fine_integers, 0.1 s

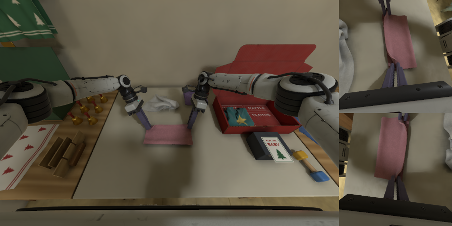R 497 -112 28, -36 21 -91, 93 -1 -37, 8. L 493 117 26, -35 -38 -86, -93 1 37, 9. Base. Head 0 50. Camera 147 0 553, 64 0 -77, 0 -100 0
49705,-11194,2827,-19776,-18712,1654,810,49348,11739,2602,18983,-17726,84,863,0,0,0,-15,8715

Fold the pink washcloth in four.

49786,-11094,2835,-19852,-18820,1487,905,49430,11730,2613,19098,-17869,173,1363,-10,1,0,-20,8700
